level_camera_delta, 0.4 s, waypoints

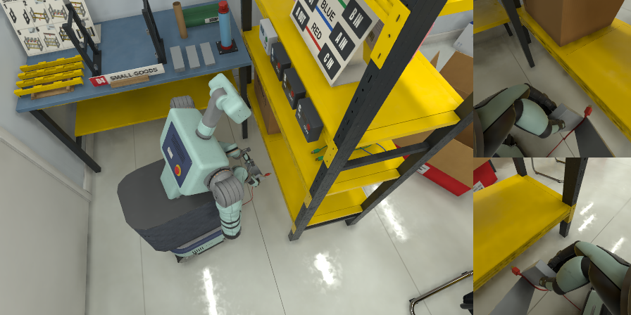R 49 1411 686, 19 72 67, 52 51 -69, 10, tips 13 28 104, 17 50 105, 4 51 105. L 15 1408 785, 53 75 -39, 8 -50 -86, 10, tips 13 -27 104, 18 -49 105, 4 -50 105. Base. Camera 1829, -4 86 50, 100 5 0

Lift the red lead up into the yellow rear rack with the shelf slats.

R502463500501500500490t501520492i500488495m500493497 L503464501500500500490t502479491i500511496m500507497 B500500500
